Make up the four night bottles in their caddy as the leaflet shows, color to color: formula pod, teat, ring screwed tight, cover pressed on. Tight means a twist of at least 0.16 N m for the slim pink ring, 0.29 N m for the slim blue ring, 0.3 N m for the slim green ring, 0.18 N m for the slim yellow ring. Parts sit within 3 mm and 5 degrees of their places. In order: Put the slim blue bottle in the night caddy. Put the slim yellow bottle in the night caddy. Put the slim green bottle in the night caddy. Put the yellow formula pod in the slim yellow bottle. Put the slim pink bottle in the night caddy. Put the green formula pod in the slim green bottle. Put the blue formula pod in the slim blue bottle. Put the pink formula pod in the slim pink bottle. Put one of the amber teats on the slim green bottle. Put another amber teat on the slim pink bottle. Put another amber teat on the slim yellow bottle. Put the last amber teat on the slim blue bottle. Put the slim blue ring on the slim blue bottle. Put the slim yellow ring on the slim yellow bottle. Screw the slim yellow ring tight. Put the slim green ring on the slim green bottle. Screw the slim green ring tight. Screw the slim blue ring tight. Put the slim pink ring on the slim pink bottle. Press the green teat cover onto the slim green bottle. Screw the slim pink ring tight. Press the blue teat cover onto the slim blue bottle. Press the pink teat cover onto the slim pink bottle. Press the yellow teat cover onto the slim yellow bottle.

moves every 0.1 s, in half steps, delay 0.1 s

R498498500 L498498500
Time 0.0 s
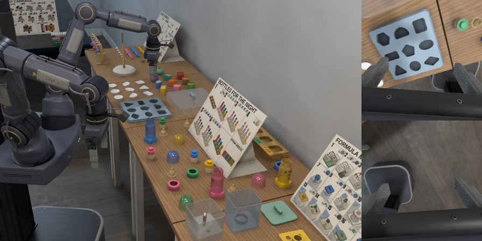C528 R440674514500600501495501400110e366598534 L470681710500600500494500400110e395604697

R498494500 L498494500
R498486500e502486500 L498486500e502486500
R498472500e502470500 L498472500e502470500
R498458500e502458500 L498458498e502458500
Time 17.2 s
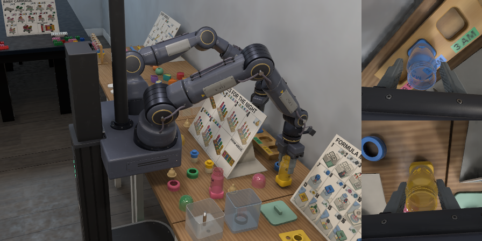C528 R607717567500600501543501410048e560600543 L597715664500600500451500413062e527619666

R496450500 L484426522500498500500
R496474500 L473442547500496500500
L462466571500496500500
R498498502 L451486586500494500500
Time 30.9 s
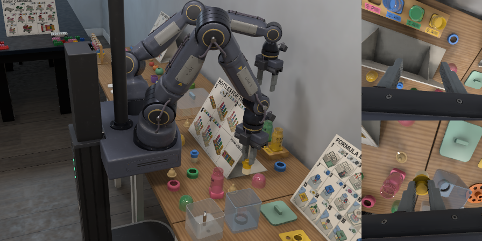C528 R565692537499600501566501425020e523570519 L589660624500600501558500419062e515588643

R556468409 L438522408
R554468407 L440526408
R554472406 L442526408498498500500
R552472410 L440524408
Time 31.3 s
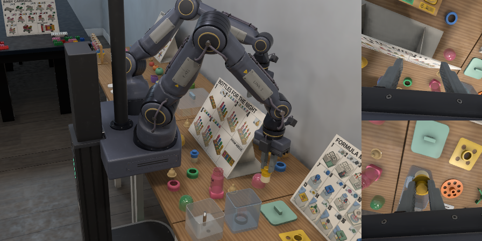C528 R577685517499600501566501425020e522571514 L577665605500600501559500419062e509581636

R549470418 L438522408
R536476440 L438520414500498500500
R525484457 L436520413
R512492479 L434518415
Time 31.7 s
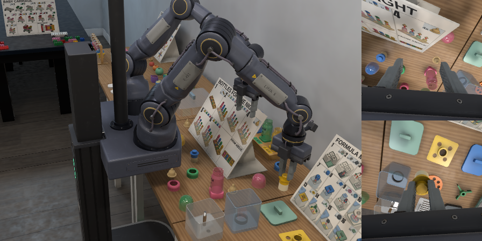C528 R587681502499600501566501425020e524575511 L564670585500600501560500420062e505579626

L430516413
L432518413
L436522411500498500500
L444534416
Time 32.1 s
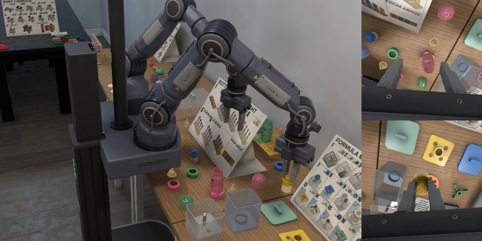C528 R588680500500600501566501425020e525575510 L550674567500600501560500420062e500578616

L454546427
L464564446498500500500
L474578461
L481584476
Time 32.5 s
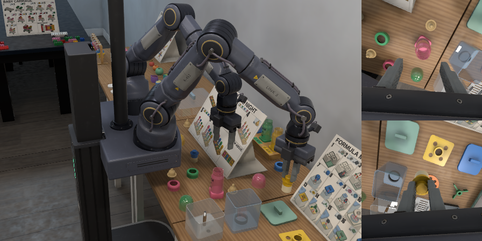C528 R588680500500600501566501425020e525575510 L542686552500600501561500421062e499583604

L486582485
L491566495
L496548502
L498522504
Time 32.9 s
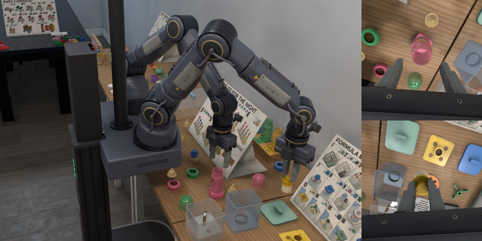C528 R588680500500600501566501425020e525575510 L539702549500600500561500421062e502591596

L498506502
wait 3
R498496502
R498496504 L498498504
hold
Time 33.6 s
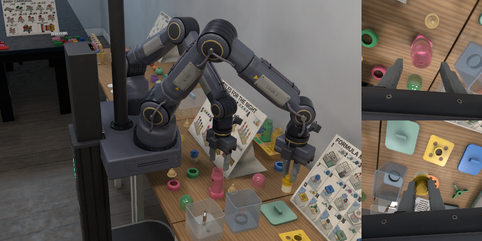C528 R588680500500600501566501425020e525575510 L540704549500600500561500421062e503593596

hold
hold
L496520496
L493544493
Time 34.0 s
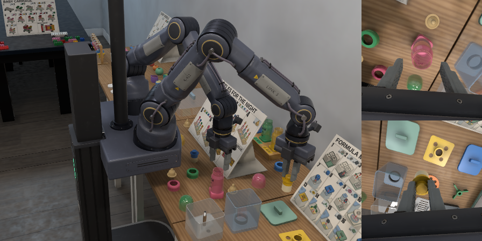C528 R588680500500600501566501425020e525575510 L540704550500600500561500421062e503592596

L495560494
L498562496e520544484
L498556500
R496498502 L496542504
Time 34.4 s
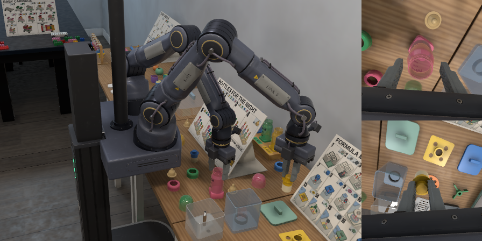C528 R588680500500600501566501425020e525575510 L539715549500600500561500421062e506600592

L496522504
hold
hold
L498496502500498500478
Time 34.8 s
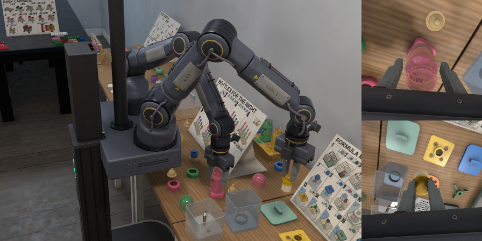C528 R588680500500600501566501425020e525575510 L539721549500600500561500421062e508604591

hold
L498498502500500500500
hold
hold
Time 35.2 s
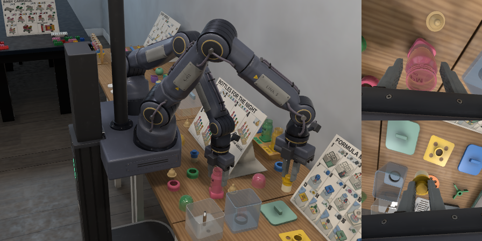C528 R588680500500600501566501425020e525575510 L539721549500600500561500421055e508603591

hold
L496498500
L496490500
L498480500
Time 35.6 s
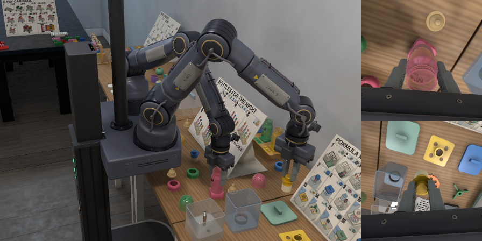C528 R588680500500600501566501425020e525575510 L539721549500600500561500421049e508604591

L498460502
L498444502
L498442502
L496454504
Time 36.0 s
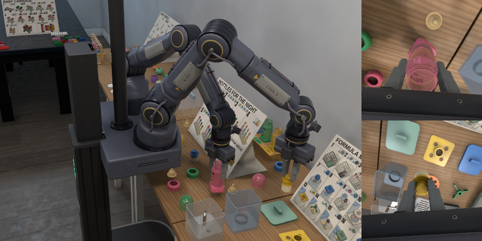C528 R588680500500600501566501425020e525575510 L539712549500600500561500421049e506598593

L494474505
hold
L498498500
hold
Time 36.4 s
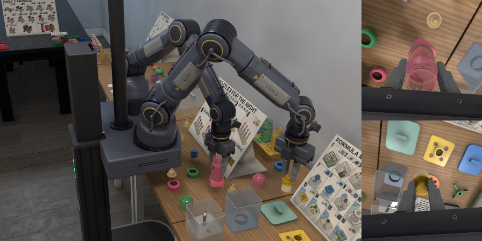C528 R588680500500600501566501425020e525575510 L539707550500600500561500421049e504594595

L498494500
L498474502
L498448502
L498420504
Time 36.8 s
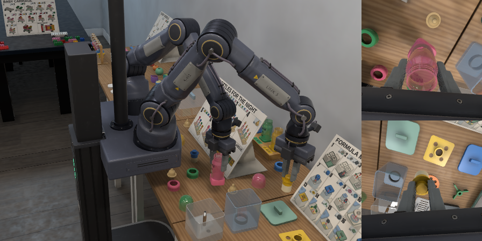C528 R588680500500600501566501425020e525575510 L539704550500600500561500421049e504593595

L499400506
L503390506
R498498504 L505388506
R503498524 L503390512
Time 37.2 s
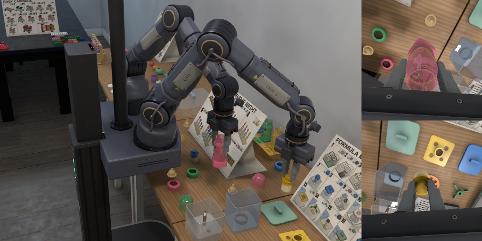C528 R588680500500600501566501425020e525575510 L540683550500600500561500421049e499584602

R505498548 L504390522
R509500578 L504390534500498500500
R513502597 L505398544
R516500611 L517410561500496500500
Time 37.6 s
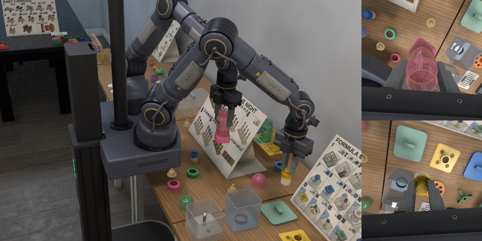C528 R590680512500600500566501425020e527575513 L541660556500600500562500422049e493575610

R516498613 L527432578
R515498613 L534460591502496500500
R514498609 L537482597502494500500
R514498609e532512531 L537492601
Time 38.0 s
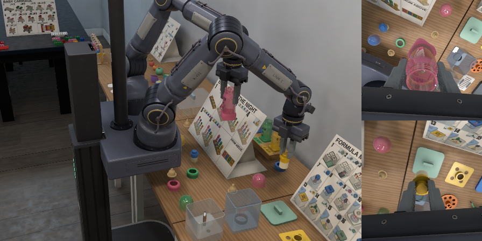C528 R594681536499600500566500425020e532575520 L548648572500600500564500423049e490569621

R514500609 L537492603500496500500
R514500611 L536494605500494500500
R515498613 L534494607500494500500
R514500611 L534492607500494500500
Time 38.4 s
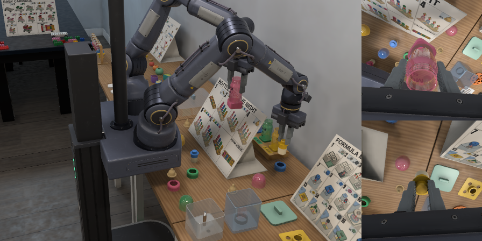C528 R598681559499600500566501425020e539578528 L556647594500600500567500426049e491568632

R516500605 L533492601
R516498605 L533486601502496500500
R518496605 L533484601502494500500
R520496608 L532488605500494498500
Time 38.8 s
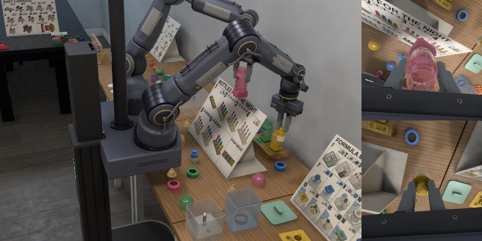C528 R602681581499600500566501425020e546583540 L564645616499600500569501428049e492568641

R520496610 L532494605500496498500
R516496609 L532494605500496500500
R514496609 L532492607500494500500
R516498605 L532492607500494500500
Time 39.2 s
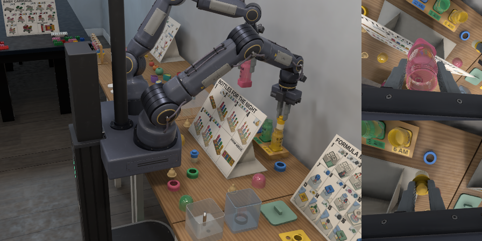C528 R606680605499600500566501425020e552590555 L571643638500600500572500431049e494570649

R515498597 L534492605502496500500
R510500573 L536492605502496500500
R505500548 L534494603500494500500
R502500522 L533512597
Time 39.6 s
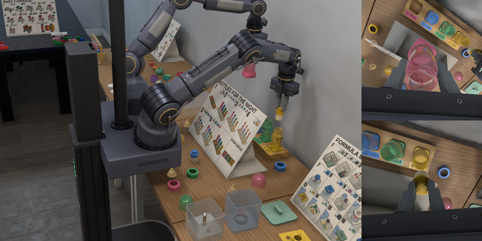C528 R609681623499600500566501425020e555599570 L579642661499600500574501433049e500576656

L532534589502496498500
L526560568502496498500
L521578546
L513590529
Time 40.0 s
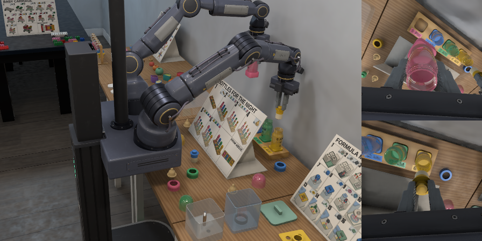C528 R610681625500600500566501425020e555601572 L586651678500600500576500436049e508585663

L506592521500498500500
L502594516
L500592514
L499592510e518536518
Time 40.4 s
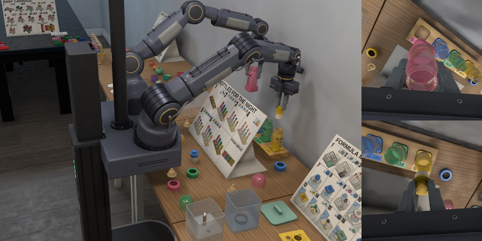C528 R610681625500600500566501425020e555601572 L588671682499600500577500436049e513592666

L499594508e520540518
L500594504e524546513
L500592504
L500590502
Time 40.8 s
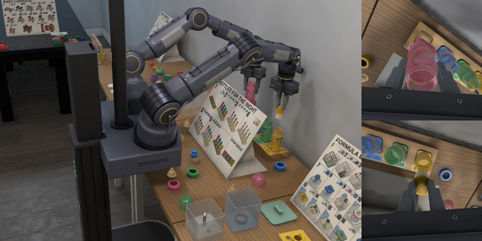C528 R610681625500600500566501425020e555601572 L588691684499600500577500436049e517600669

L500580502
L498566498
L496546496
L496524496
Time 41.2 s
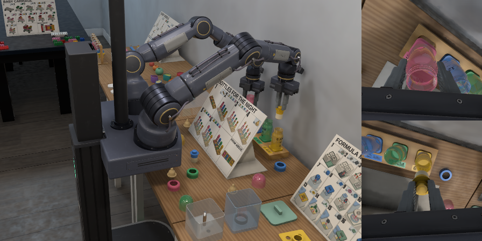C528 R610681625500600500566501425020e555601572 L588708685499600500577500436049e521609670

hold
hold
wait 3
R500498496 L498496496
hold
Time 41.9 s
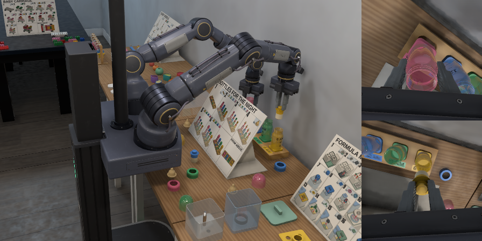C528 R610681625500600500566501425020e555601572 L588710684500600500577500436049e522610670

hold
hold
R500520500 L502510500
R502540502 L506520499
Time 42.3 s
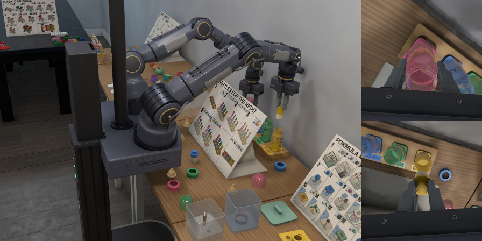C528 R610681624500600501566501425020e555601572 L588709684500600500577500436049e522610670

R504550500 L504528498
R502540500 L500526498
R498524498 L498524496
L500522498500500500514
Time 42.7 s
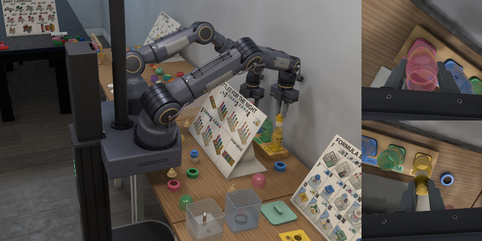C528 R611690625499600500566501425020e557605573 L589716684499600500577500436049e524615670

L500512498
L498504498
hold
L498498500
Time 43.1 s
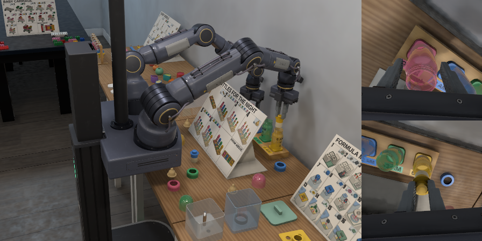C528 R611691624500600500566501425020e557606573 L589718684499600500577500436063e525617670

L498490500
L498480500
L500462498
L500446498
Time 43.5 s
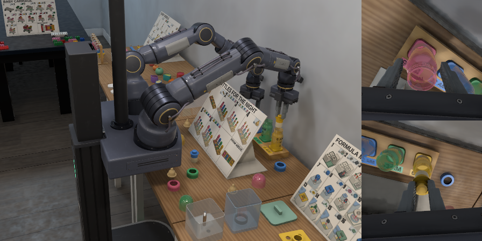C528 R611691625500600500566501425020e557606573 L589715684499600500577500436063e524616670

L496424498
L490410503
L475406513
L458412525500504500495
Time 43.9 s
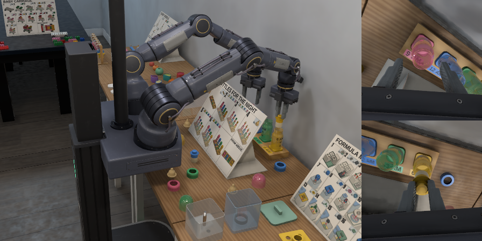C528 R611691624500600500566501425020e557606573 L589699684500600500577500436063e521607670

L432434538500506500500
L411462548500506500500
L404486557500506500505
L402496561500508500490
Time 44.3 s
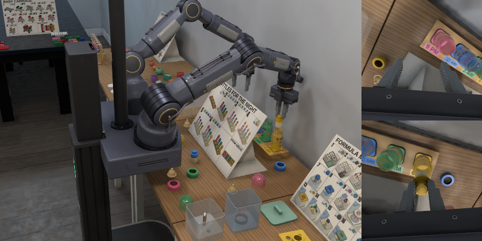C528 R611691625500600500566501425020e557606573 L574688693500600500574500433058e509592674

L400496559500508500500
L399494553500508500500
L392498542500508502500
L387504531500510502493
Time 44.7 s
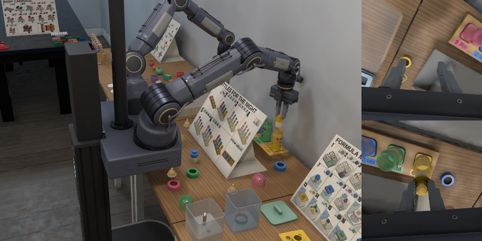C528 R611691625500600500566501425020e557606573 L553687706501600500570500429053e495583681

R498498498 L383504513500510500500
L383500495500510500500
L386498474500508502500
L391498460500508502500
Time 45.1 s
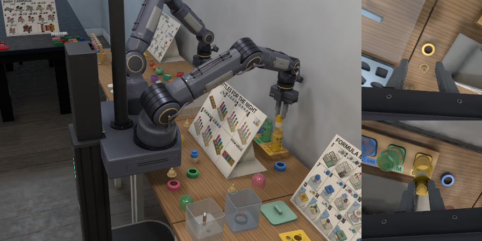C528 R611691625500600500566501425020e557606573 L529688708500600500565500424046e480575683

L395502445500508500500
L401504441500508500500
L404504436500508502500
L408506434500508502500
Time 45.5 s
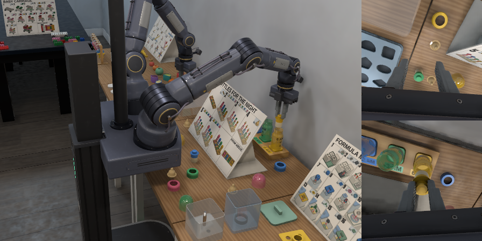C528 R611691625500600500566501425020e557606573 L507689696501600500560500420046e465568678

L410514431500508500500
L414528435500508500492
L430552451
L445576462500504502500
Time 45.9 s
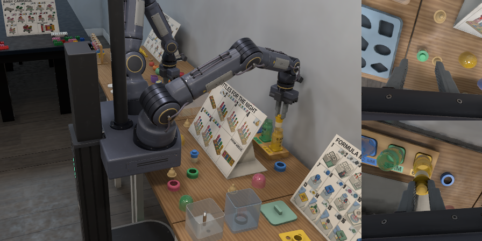C528 R611691625500600500566501425020e557606574 L488694683501600501556500417046e455564674

L469588471
L485588477498502500500
L493568489
L494550497
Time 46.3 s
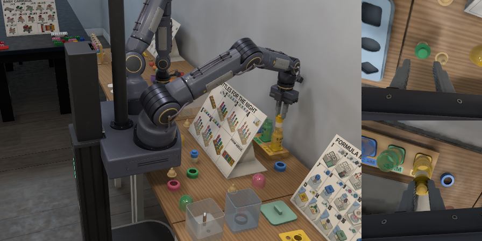C528 R611691625500600500566501425020e557606574 L483712678499600499554500416038e481573678

L496524498
L498508498502500500500
hold
hold
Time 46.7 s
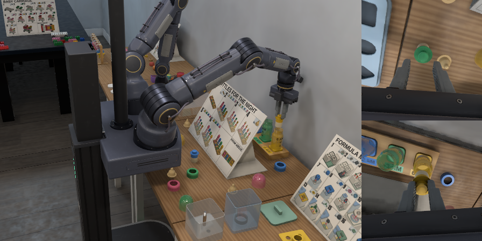C528 R611691625500600500566501425020e557606573 L482717678500600500554500416038e495581678

hold
hold
hold
L500500498
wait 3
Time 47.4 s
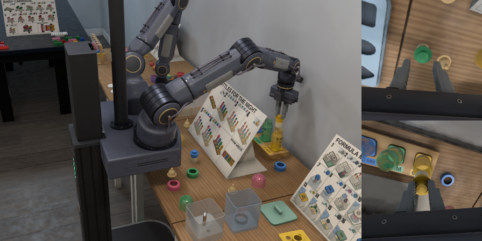C528 R611691625500600500566501425020e557606573 L482717678500600500554500416038e495581677

R502516498 L502500498
R506534495 L506498497500502500500
R506546495 L506498497
R502544498
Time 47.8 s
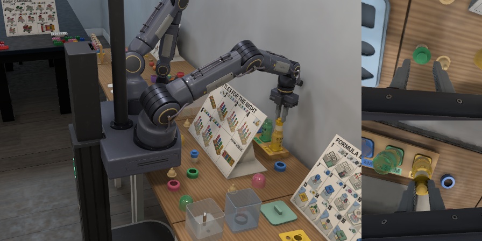C528 R612696624499600500566501425020e558608574 L483717678500600500553500415038e495581677

R500544498
R500538498500500500514
R500524498
hold
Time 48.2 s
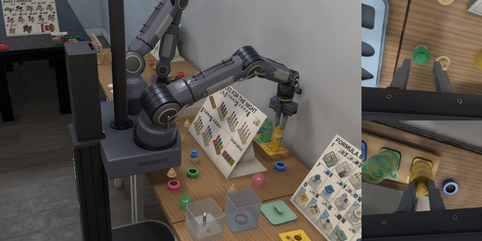C528 R612705624499600500566501425020e560614575 L483717678500600500553500415038e495581677

R498500498
hold
R498490498
R496480498
R496462500
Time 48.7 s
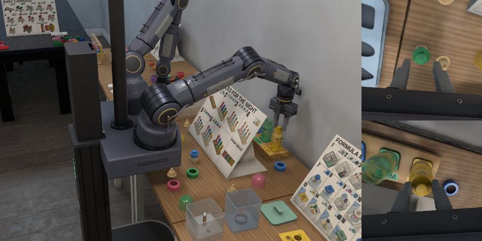C528 R612704624499600500566501425034e560614575 L483717678500600500553500415038e495581677

R496446500
R496426498502498500500
R492412497502496500500
R487406495500494498500
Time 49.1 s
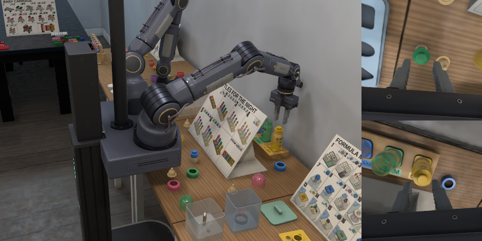C528 R611694624499600501567501426034e558608574 L483717678500600500553500415038e495581677

R479406496500492500500e482454482
R469406495500486500500e479452474
R458410488502478500500
R434432481502468498500
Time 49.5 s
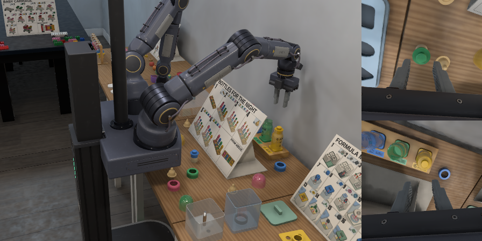C528 R608674624500600501572501430034e553597569 L483717678500600500553500415038e495581677

R413452475504458498500
R399478475504452498500
R395492475504448500500
R393502478504446500500
